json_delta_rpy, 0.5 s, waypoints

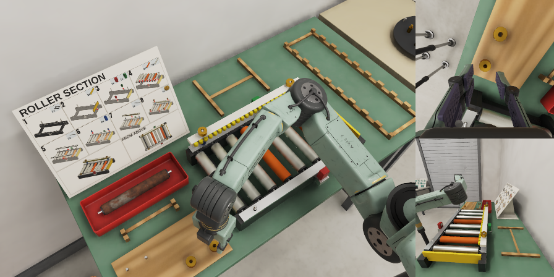R 463 335 940, 0 -1 -100, 92 40 0, 38. Base. Camera 236 486 1815, 46 -29 -84, -55 -84 -2

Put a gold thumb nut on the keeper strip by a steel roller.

{"arm": {"position": {"x": 0.9, "y": 0.2, "z": -59.4}, "rotation": {"roll": 0.4, "pitch": -0.1, "yaw": 5.8}}, "base": {"forward": 0.0, "left": -0.1, "turn_left": 0.0}}
